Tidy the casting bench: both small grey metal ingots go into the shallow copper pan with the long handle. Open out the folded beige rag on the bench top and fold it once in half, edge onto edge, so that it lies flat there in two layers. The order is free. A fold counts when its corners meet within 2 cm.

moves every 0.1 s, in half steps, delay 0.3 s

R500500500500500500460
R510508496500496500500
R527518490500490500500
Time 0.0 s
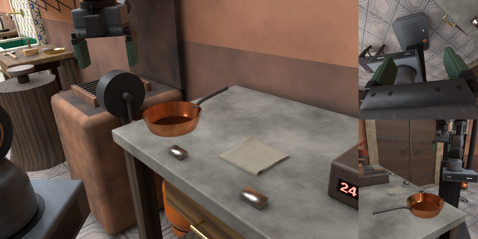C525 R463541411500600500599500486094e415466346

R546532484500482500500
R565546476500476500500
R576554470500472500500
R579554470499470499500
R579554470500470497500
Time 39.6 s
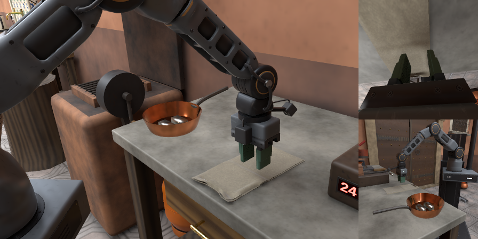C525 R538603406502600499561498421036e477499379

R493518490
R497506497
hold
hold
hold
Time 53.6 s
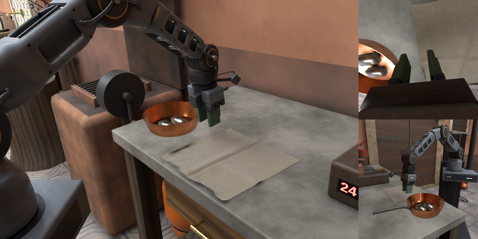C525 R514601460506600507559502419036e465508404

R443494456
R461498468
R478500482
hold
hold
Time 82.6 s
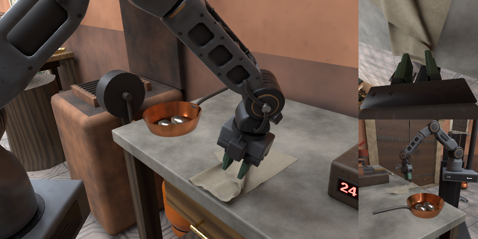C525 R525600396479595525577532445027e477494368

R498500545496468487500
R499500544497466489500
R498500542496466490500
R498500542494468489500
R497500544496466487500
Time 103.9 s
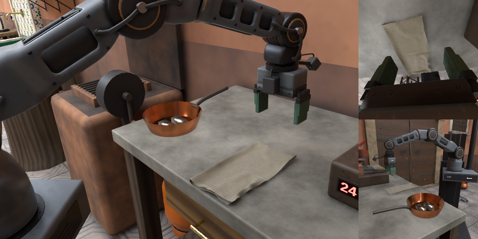C525 R556581421500600500563500422094e482510384

done
